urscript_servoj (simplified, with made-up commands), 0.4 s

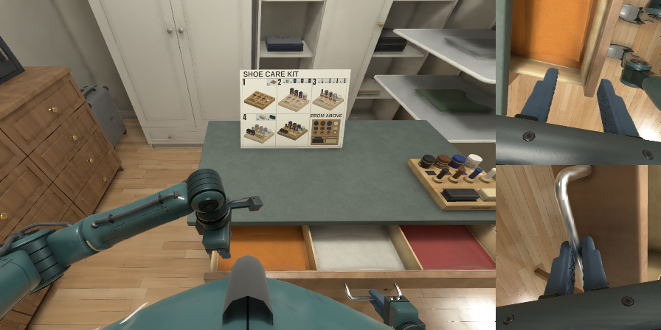R joints 14 70 -95 108 -52 -52 39, 267 -342 761, 74 1 -67, 67 1 74, 10. L joints 42 27 -66 114 53 -98 -15, 346 52 917, 0 -10 -99, -100 -1 1, 44. Torso joints 495. Base. Head 0 45. Camera 110 0 1425, 71 0 -71, 0 -100 0
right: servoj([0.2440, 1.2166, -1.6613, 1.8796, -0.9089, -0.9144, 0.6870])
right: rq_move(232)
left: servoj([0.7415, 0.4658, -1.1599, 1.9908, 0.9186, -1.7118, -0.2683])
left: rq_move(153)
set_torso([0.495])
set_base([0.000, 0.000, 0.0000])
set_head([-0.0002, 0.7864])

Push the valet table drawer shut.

right: servoj([0.3247, 1.1871, -1.6064, 1.8376, -0.7934, -0.8215, 0.6067])
right: rq_move(242)
left: servoj([0.7408, 0.4666, -1.1598, 1.9904, 0.9186, -1.7106, -0.2693])
set_base([0.000, 0.000, 0.0001])
set_head([0.0011, 0.7865])
